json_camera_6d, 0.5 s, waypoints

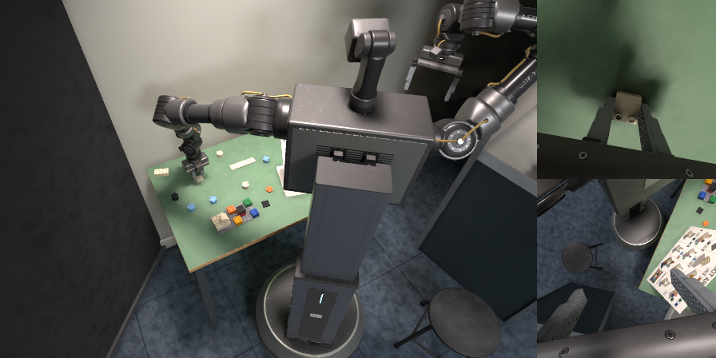R 484 -268 1089, -11 78 61, -89 -35 29, 110. L -328 -11 1669, -2 65 76, 82 -42 38, 31. Base. Camera 2022, 1 -65 -76
{"right": {"position": [0.484, -0.268, 1.089], "rotation": [-0.438, 0.515, -0.737, -0.892, -0.348, 0.287], "gripper": 0.110}, "left": {"position": [-0.328, -0.011, 1.669], "rotation": [-0.565, -0.632, 0.530, 0.825, -0.421, 0.377], "gripper": 0.031}, "base": [0.000, 0.000, 0.000]}

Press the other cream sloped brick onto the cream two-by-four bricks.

{"right": {"position": [0.484, -0.268, 1.089], "rotation": [-0.438, 0.515, -0.737, -0.892, -0.348, 0.287], "gripper": 0.110}, "left": {"position": [-0.326, -0.023, 1.646], "rotation": [-0.587, -0.621, 0.520, 0.810, -0.437, 0.392], "gripper": 0.000}, "base": [0.000, 0.000, 0.000]}
